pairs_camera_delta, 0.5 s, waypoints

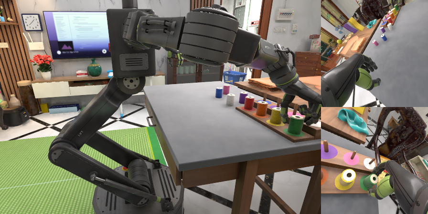R 431 41 579, 6 93 36, 98 1 -20, 46, tips 15 16 124, 24 77 125, 6 77 125, -10 41 65, -22 40 59. L 97 -280 1225, 10 95 29, -86 -7 51, 30, tips 15 -25 124, 21 -69 126, 4 -69 125, -12 -69 122, -28 -72 109. Base. Camera 1041, -2 -94 -33

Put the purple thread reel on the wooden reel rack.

R: position x=-1 y=-18 z=-8 grip=+1 thumb thumb_x=+0 thumb_y=+0 thumb_z=+0 index index_x=+0 index_y=+0 index_z=+0 middle middle_x=+0 middle_y=+0 middle_z=+0 ring ring_x=+0 ring_y=+0 ring_z=+1 little little_x=+1 little_y=-1 little_z=+1 | L: position x=+0 y=+0 z=+0 rotation rx=-0.2 ry=+0.3 rz=+0.2 grip=-1 thumb thumb_x=+0 thumb_y=+0 thumb_z=+0 index index_x=+0 index_y=+1 index_z=+0 middle middle_x=+0 middle_y=+1 middle_z=+0 ring ring_x=+0 ring_y=+1 ring_z=+0 little little_x=+0 little_y=+0 little_z=+0 | base forward=+0 left=+0 turn_left=+0.0
